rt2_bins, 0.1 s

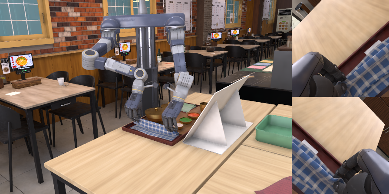R 489 4 57, -12 8 -99, 90 -42 -14, 0, tips 16 43 122, 23 54 125, 4 51 124, -13 47 122, -27 49 109. L 600 179 56, -12 8 -99, -75 65 14, 0, tips 15 -46 122, 22 -56 127, 3 -52 125, -13 -47 122, -28 -49 109. Base. Camera 1720 194 547, -95 -11 -28, -10 99 -4

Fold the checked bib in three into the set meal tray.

0 130 127 125 129 131 128 255 128 128 128 128 128 128 128 128 128 128 128 128 128 128 128 130 127 125 130 128 128 255 128 128 128 128 128 128 128 128 128 128 128 128 128 128 128 128 128 128
